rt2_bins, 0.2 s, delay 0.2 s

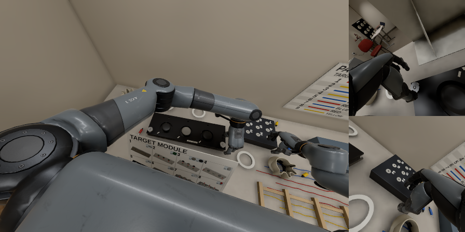R 452 -398 106, 0 1 -100, 100 2 0, 52, tips 17 12 124, 27 81 124, 6 81 125, -13 40 67. L 385 -176 91, 1 1 -100, 95 33 1, 43, tips 17 -3 123, 27 -82 125, 6 -44 75, -13 -40 67. Base. Head 17 57. Camera 118 21 684, 51 16 -84, 29 -96 0

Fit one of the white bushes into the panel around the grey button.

0 128 127 128 128 128 128 118 128 128 128 128 128 128 128 128 128 128 128 128 134 132 135 128 127 155 159 128 128 128 128 128 128 128 128 128 128 128 128 128 128 128 128 128
